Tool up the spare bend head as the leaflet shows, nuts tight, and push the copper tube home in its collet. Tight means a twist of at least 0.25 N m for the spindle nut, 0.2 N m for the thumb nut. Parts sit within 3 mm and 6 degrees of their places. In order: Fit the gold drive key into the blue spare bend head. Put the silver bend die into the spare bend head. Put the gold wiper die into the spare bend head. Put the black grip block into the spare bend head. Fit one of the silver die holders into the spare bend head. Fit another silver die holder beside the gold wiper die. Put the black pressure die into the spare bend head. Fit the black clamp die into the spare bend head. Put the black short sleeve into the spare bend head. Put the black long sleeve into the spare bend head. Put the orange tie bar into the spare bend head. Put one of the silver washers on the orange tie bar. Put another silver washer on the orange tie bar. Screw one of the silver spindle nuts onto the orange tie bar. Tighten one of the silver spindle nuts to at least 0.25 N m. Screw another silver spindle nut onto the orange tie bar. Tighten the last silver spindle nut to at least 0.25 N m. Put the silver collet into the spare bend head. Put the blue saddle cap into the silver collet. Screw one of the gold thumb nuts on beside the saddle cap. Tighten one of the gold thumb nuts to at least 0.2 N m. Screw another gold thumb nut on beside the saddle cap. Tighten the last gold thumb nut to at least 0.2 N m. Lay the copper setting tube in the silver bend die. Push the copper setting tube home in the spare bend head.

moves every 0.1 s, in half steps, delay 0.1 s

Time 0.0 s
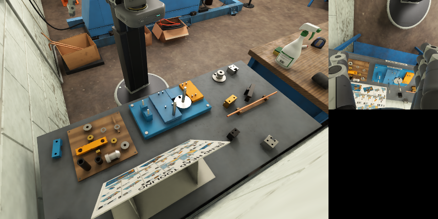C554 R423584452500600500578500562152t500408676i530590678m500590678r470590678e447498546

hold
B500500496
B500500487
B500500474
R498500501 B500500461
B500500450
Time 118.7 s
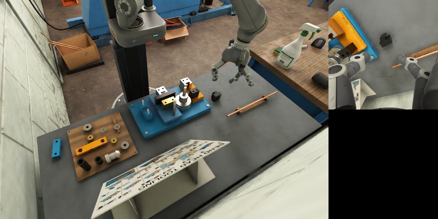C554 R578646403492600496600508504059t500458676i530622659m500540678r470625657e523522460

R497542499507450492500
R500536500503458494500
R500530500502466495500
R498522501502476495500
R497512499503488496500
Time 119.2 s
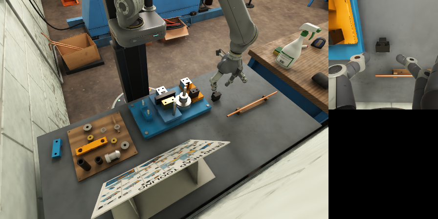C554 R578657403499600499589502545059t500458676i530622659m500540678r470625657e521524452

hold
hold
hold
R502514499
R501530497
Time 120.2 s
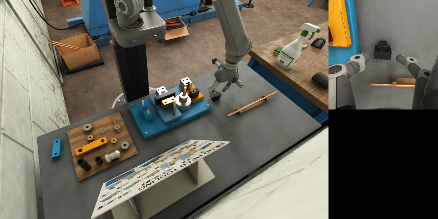C554 R578668402500600500588500548059t500458676i530622659m500540678r470625657e525530448

R500516500
R500508500
hold
R498500501498500501500
hold
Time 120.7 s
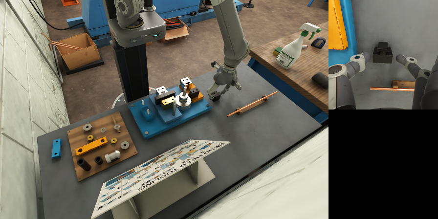C554 R578671402500600500588501548059t500458676i530622659m500540678r470625657e526531447

hold
Rt500504500i500502498m500496500
Rt500512500m500488500
Rm500488500
Rt500512500i500503497m500488500
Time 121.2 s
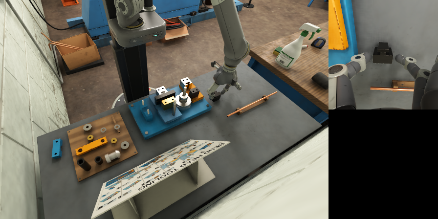C554 R578671402499600499588501548046t500464676i530621660m500533678r470625657e526531448

Rt500505499i500502498m500492498r500498501
Rt500514495i500499500m500478492r500495504
Rt500523491i500496503m500464484r500493506
R500496500t500525490i500494505m500463483r500492506
R500480500t500527490i500495504m500461482r500492506e497490511
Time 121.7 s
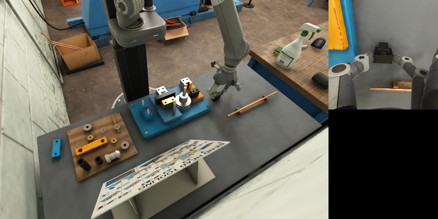C554 R578671402499600499588501548037t500468675i530614666m500529678r470618663e526531448

R498460501i500496503r500492506e488478515
R488436502r500492505e471460518
R471420504i500497502r500492505e458448522
R440420507500502500500r500492505e441438525
R414426509r500492505e427434525
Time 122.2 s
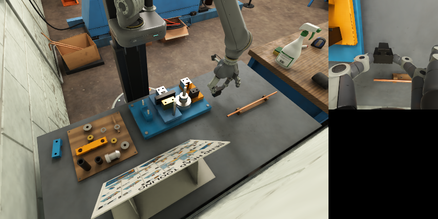C554 R571655403500600499588501548037t500468675i530609670m500529678r470606671e516519453

R404432510i500499501r500492504e424438527
R401438509e422444528
R402444511r500496502e422450528
R408452510503502501500r500496502e430460526
R429486508
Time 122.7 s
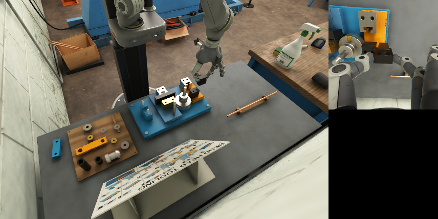C554 R547640406501600499588500547037t500468675i530606671m500529677r470597675e494504461

R455524505
R480538501
R494532501
R498514501
hold
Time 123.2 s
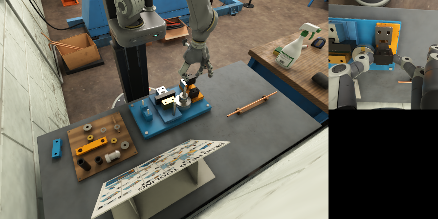C554 R538646407500600500588500547037t500468675i530606672m500529678r470595677e495505459

hold
R500500500
R500504500501500502500
R500506500504500503500
R500506500504500500500
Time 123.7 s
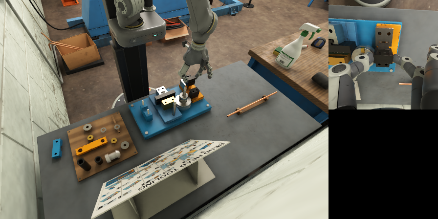C554 R538647407499600501588500547037t500468675i530606672m500529678r470595677e496506458

R498506501
R498506501
R500506500501500502500
R500506500
R498506501
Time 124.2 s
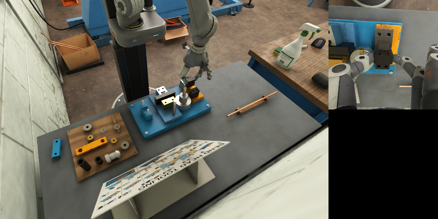C554 R539649407499600502588500547037t500469675i530606672m500529677r470595677e498507457

R499510503
R498496501
hold
hold
hold
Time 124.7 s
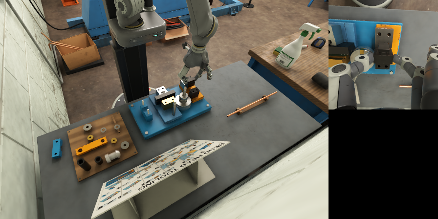C554 R538649407499600502588500547037t500469675i530606672m500529677r470594677e497507457

R500498500
hold
R499496503
R499492503
R498490501
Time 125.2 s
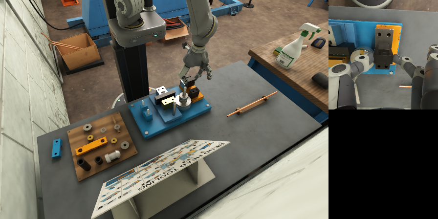C554 R538648407499600502588500547037t500469675i530606672m500529677r470595677e497506457

R500492500
R500496500
hold
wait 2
R499498498501502502500
R501498497501504502500
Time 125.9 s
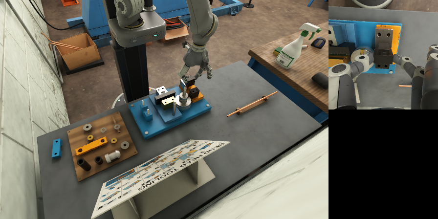C554 R538648407499600503588500547037t500469675i530606672m500529677r470595677e497506457

R502502499
R500504500
R500506500
R500506500
R500508500
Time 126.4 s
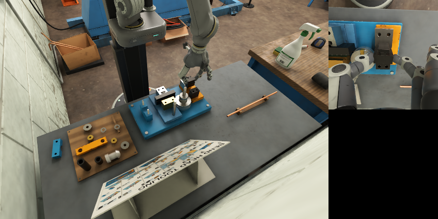C554 R539649407498600503589500545037t500469675i530606672m500529677r470595677e498507457

R499510503
R499496503
hold
hold
hold
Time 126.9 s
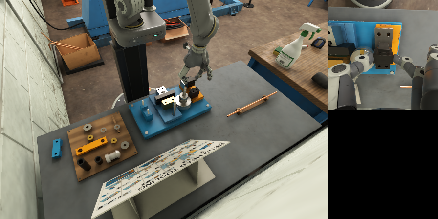C554 R539649407498600503589500545037t500469675i530606672m500529677r470594677e498507457

hold
hold
R498494501
R498490501
hold
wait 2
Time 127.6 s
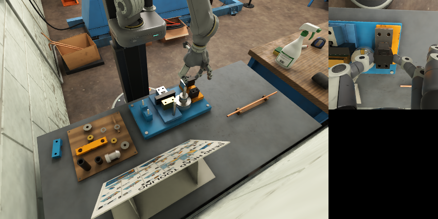C554 R538648407498600503589500545037t500469675i530606672m500529677r470594677e497506457

hold
R502496499
R501498497
R499502498
R500504500
R500504500
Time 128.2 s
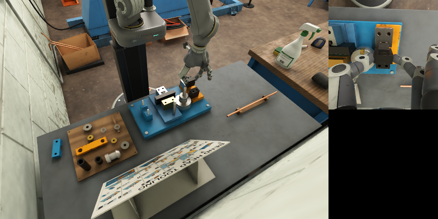C554 R539649407498600503589500545037t500469675i530606672m500529677r470594677e498507457

R500506500
R500506500
hold
hold
R498498501
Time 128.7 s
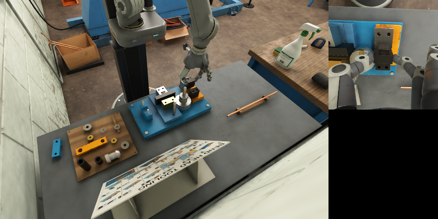C554 R539650407498600503589500545037t500469675i530606672m500529677r470594677e499507456

hold
hold
hold
R500508500
R502520499
R502528499
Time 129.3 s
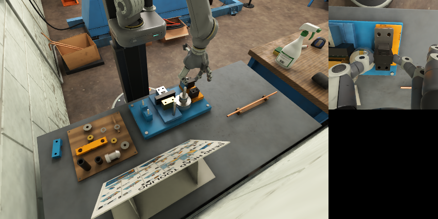C554 R539653407498600503589501545037t500469675i530606672m500529677r470594677e500509455

R500526500
R500520500
R502514499500502500500
hold
R499500498
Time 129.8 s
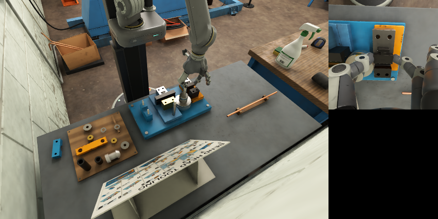C554 R539658407498600503589501545037t500469675i530606672m500529677r470594677e503511452

hold
hold
R502500499t500513496m500479493
Rt500501500i500501500m500499500
Rt500499500m500501500
R499494498t500498500m500502500
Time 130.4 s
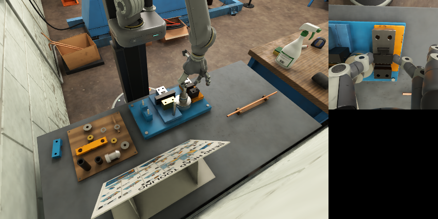C554 R539659407498600503589501545040t500467675i530606672m500530678r470594677e503511452

R499482498t500497500i500500501m500503500
R498464501t500496500i500505497m500505500r500509496
R498440501t500496500i500511492r500517491
R497420499i500508494r500522486
R486410487i500511491r500519487
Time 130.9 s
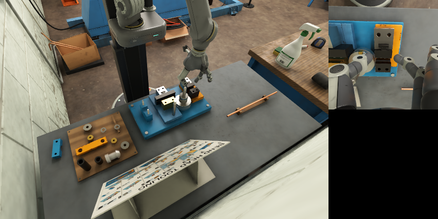C554 R539648407498600503590500545050t500463675i530612667m500536678r470606671e496506457

R469410471501506502500i500509492r500513490
R445440448501524502500r500508494
R425478431501540502500r500503497
R418506421499548503500i500508494r500503497e501506477
R415518420499550503500
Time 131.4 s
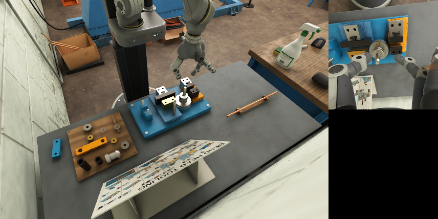C554 R525632394499600503597501524051t500462675i530617664m500536678r470623658e487502458

R416522422498552501500i500505496
R416522422498554501500i500504497
R418522421496556502500
R418522421496560502500
R419522423498560501500i500501499
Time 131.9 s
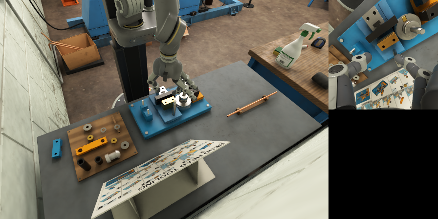C554 R499639370499600503594502466051t500462675i530623658m500536678r470625657e489508444

R417522424498560501500i500502498e514534445
R417522424496562502500
R419522423496562502500
R419522423496562502500
R419522423497560499500
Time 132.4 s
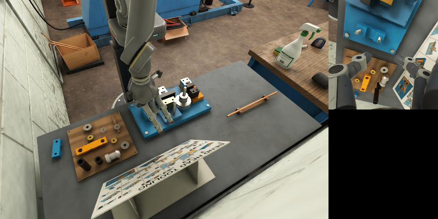C554 R477645349499600502557503418051t500462675i530623659m500536678r470625657e491520427

R419522423497558499500
R417522424496558502500
R417522424496556502500
R419520423497552499500e474568437
R419520423497548499500e467572438
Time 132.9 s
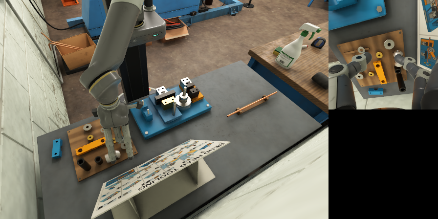C554 R454651327499600502506502400051t500462675i530623659m500536678r470625657e485537408

R422522426497544499500e458572443
R432520436497534499500
R444518446496526500500
R465522464496520500500
R484528483497514499500
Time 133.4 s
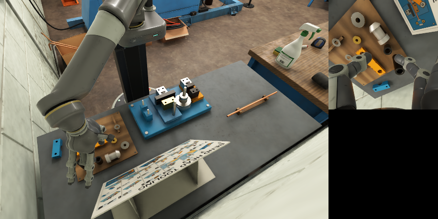C554 R437658311500600501474501404051t500462675i530623659m500536678r470625657e474555395

R495518496
hold
R502498499498500501500
hold
hold
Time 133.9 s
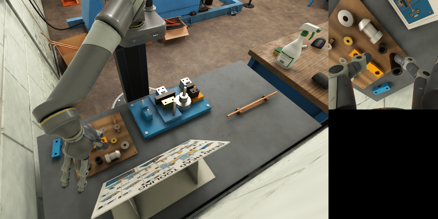C554 R436660310500600501471501404051t500462675i530623659m500536678r470625657e474557395

R501512502t500504500i500502498m500496500
R501526502m500495500
R501534502t500504500
R499536503t500505499i500501498m500492498r500498502
R499536503t500502500i500503497m500499500r500501500
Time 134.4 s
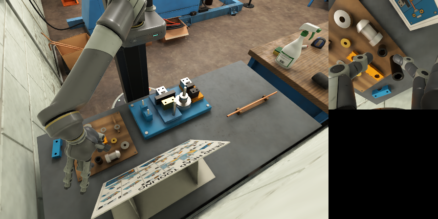C554 R436666311500600501471501404043t500465675i530622660m500532678r470625657e474560393

R501534502t500504499i500502498m500493498r500498502
R503528501t500500501i500505496m500503501r500500499
R501522502t500499501
R498512501r500503497
Rr500503497
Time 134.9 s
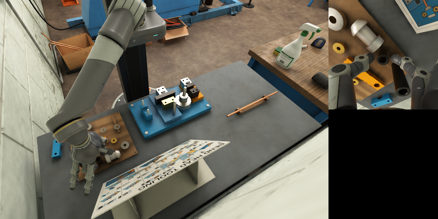C554 R436674311500600501471501404040t500467676i530624658m500530678r470620661e473563392

Rr500503497
Rr500503497
Rt500504500m500496500r500505495
Rt500512500m500488500
Rt500512500
Rt500511500m500489500
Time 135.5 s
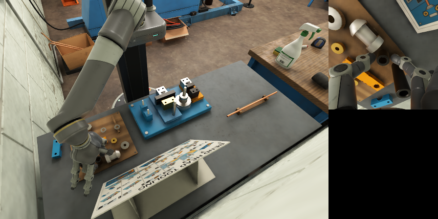C554 R436674311500600501471501404024t500475676i530625657m500523678r470619662e473563392

Rt500503499i500499501m500495499r500505496
Rt500506497i500496504m500489495r500501499
Rt500510495i500492506m500482492r500497503
Ri500492507m500484493r500493506
R500496500t500512496i500492506m500483494r500493505
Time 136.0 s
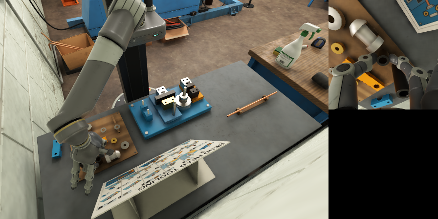C554 R436674311500600501471501404021t500476675i530618663m500521677r470615665e473563392

R500480500i500492506r500493505
R503460501i500492506r500496503
R508438507
R517424516e524452524
R541424530500496500500
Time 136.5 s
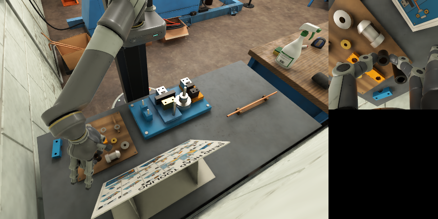C554 R439659313500600500471500404021t500477675i530609670m500521678r470609670e476555396

R563434550500492500500i500499500r500499500
R579450564501488502500
R586466572503488501500
R588474573503486501500i500495503r500495503
R588476573503484501500i500493504r500493504e552446565
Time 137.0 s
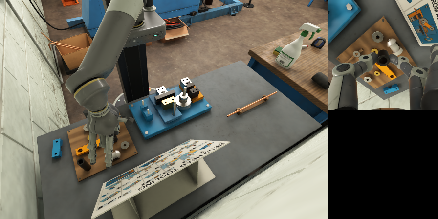C554 R459649330500600499481499402021t500477675i530606671m500521678r470606671e491534412

R589474575503484501500e547450568
R589476575502484499500e539452570
R589476575502484499500i500498501r500497501
R588474573503484501500
R589474575503484501500i500498501r500497501
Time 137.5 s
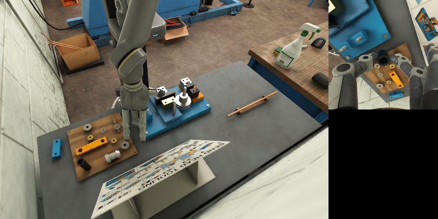C554 R486641352500600499498499400021t500477675i530600675m500521678r470598675e501520433

R588476576503484501500r500497501
R587476574503482501500
R590474572502484499500
R590474572502486499500e506476567
R587474571503486501500e506480562
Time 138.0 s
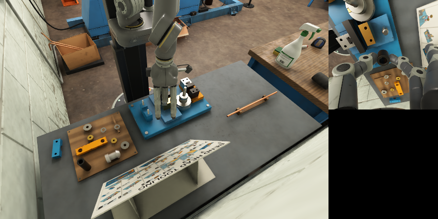C554 R509635371500600499512499401021t500477675i530599675m500521678r470595676e503511453

R585476571503486501500e500482556
R578480565502488499500
R565490554502492499500
R551500541502494499500
R530516523
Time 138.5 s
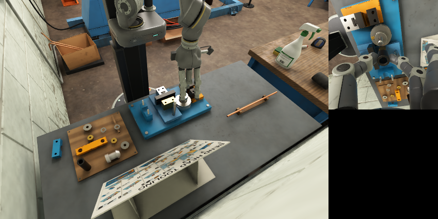C554 R528631387500600500522500402021t500477675i530599675m500521678r470595676e503507465

R509526509
R501518502
R500504500500500500500
hold
hold
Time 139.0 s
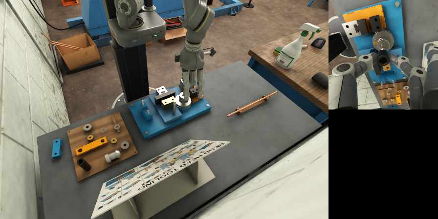C554 R530634388500600500522500403021t500477675i530599675m500521678r470595676e505508465

R499500498
R497504499499500498500
R498506501496500497500
R498506501495500496500
R498508501495500496500
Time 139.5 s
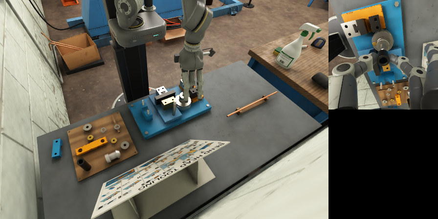C554 R530636388502600498522498403021t500477675i530599675m500521678r470595676e504508465

R497510499
R500510500
R500510500
R500510500
R498512501
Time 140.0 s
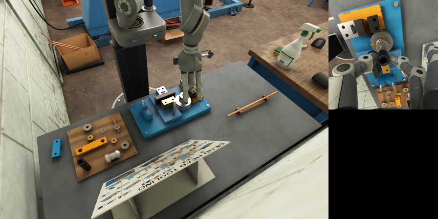C554 R530639388503600497522497403021t500477675i530599675m500521678r470595676e505508464

R498512501
R500510500
R500508500
R500510500
R500510500
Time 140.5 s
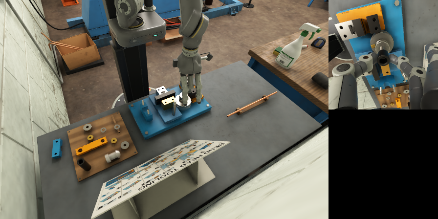C554 R529642388503600497522496403021t500477675i530599675m500521678r470595676e506509463

hold
hold
hold
R500512500
R500524500
R500530500
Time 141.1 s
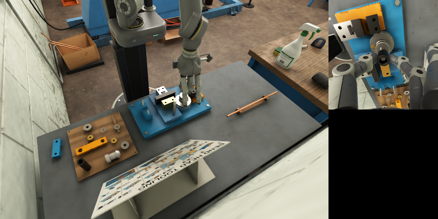C554 R529645388503600497522497403021t500477675i530599675m500521678r470595676e508511461

R500530500
R498526501
R498516501i500499500m500482493r500499500
R498508501
hold
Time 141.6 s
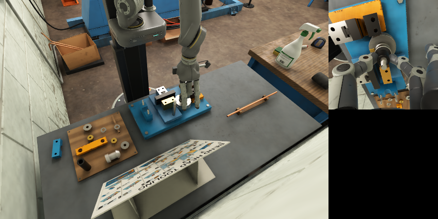C554 R530651388502600497522497403021t500477675i530598675m500521678r470595676e511513459

Ri500497501
hold
Rt500508498i500498501m500486495e507504505
Rt500503499i500501500m500495498
Rt500499500i500502499m500501500
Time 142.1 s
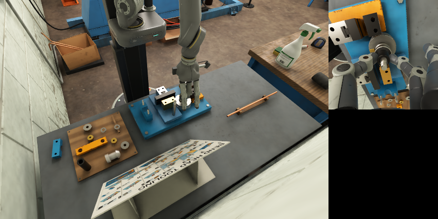C554 R530651388503600497522497403022t500477675i530595676m500522678r470594676e511514460

Rt500498500m500502500
R500498500t500496500m500502500
R500484500t500495500m500503500
R499466498t500492500i500514493m500507500r500514493
R492444493i500517490r500520489
R483432484i500519487
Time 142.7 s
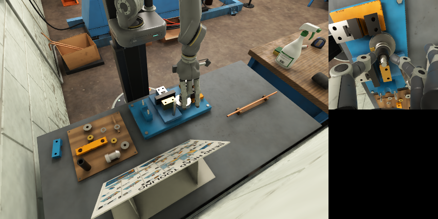C554 R529646388503600497522496403035t500470676i530604672m500528678r470602673e508510462

R457444466500504500500i500513490r500515490
R432464443501508502500i500511491r500511491
R419488432503510501500r500509493
R414504428503510501500i500504497
R414508428501512502500r500503498e503522442
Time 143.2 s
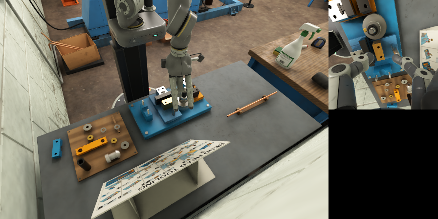C554 R513636375502600497516497401041t500467676i530623658m500531678r470623658e501509454

R415506429500514500500i500501499e501524443
R416508431500514500500
R413510430500514500500
R413510430500514500500
R413508430501514502500
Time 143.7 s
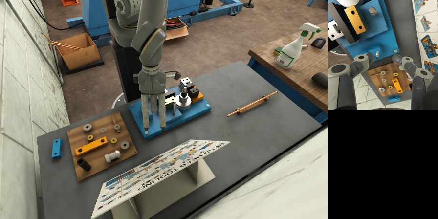C554 R489638355502600499503499400041t500467676i530624657m500531678r470625657e499517437

R413508430499514503500
R413510430498514501500
R413510429500514500500e473544433
R414510428500516500500e471550432
R415510429498514501500e464550436
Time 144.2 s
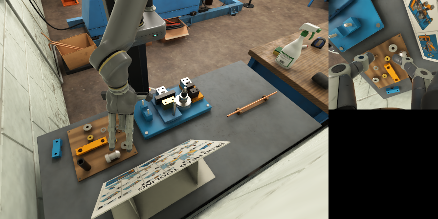C554 R462641333501600500488500401041t500467676i530624657m500531678r470625657e492529417

R413508430498514501500
R413508430498514501500
R413510430498512501500
R416508431498510501500
R421506436498510501500
